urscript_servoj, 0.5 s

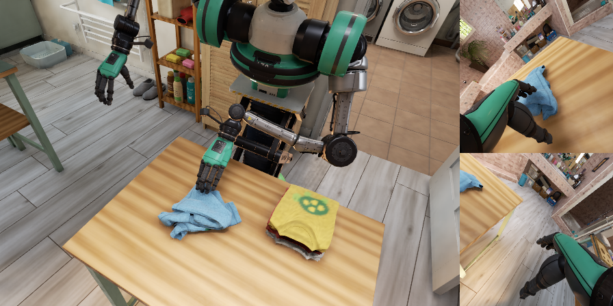R joints 17 146 -53 135 61 5 59, 326 -437 177, 0 0 -100, 100 0 0, 96, tips 15 -12 123, 21 106 124, 4 106 125, -13 107 122, -28 104 102. L joints 37 21 -71 118 -8 -93 71, 407 -29 52, 16 0 -99, -99 0 -16, 96, tips 15 9 124, 22 -103 125, 4 -105 126, -12 -104 122, -29 -99 105. Torso joints 245. Base. Camera 922 263 745, -65 -29 -70, -46 89 6
servoj([0.2919, 2.5513, -0.9290, 2.3632, 1.0664, 0.0830, 1.0279]) # right
rq_move(0) # right
set_thumb([0.015, -0.012, 0.123]) # right
set_index([0.021, 0.106, 0.124]) # right
set_middle([0.004, 0.106, 0.125]) # right
set_ring([-0.013, 0.107, 0.122]) # right
set_little([-0.028, 0.104, 0.102]) # right
servoj([0.6497, 0.3680, -1.2349, 2.0630, -0.1444, -1.6223, 1.2477]) # left
rq_move(0) # left
set_thumb([0.015, 0.009, 0.124]) # left
set_index([0.022, -0.103, 0.125]) # left
set_middle([0.004, -0.105, 0.126]) # left
set_ring([-0.012, -0.104, 0.122]) # left
set_little([-0.029, -0.099, 0.105]) # left
set_torso([0.245])
set_base([0.000, 0.000, 0.0000])

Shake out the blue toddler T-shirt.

servoj([0.6787, 0.4630, -1.2249, 2.1039, -0.0083, -1.4487, 1.0922]) # left
set_thumb([0.015, 0.010, 0.124]) # left
set_index([0.021, -0.103, 0.125]) # left
set_middle([0.004, -0.104, 0.125]) # left
set_ring([-0.013, -0.104, 0.122]) # left
set_little([-0.028, -0.103, 0.103]) # left
set_base([0.000, 0.000, -0.0006])
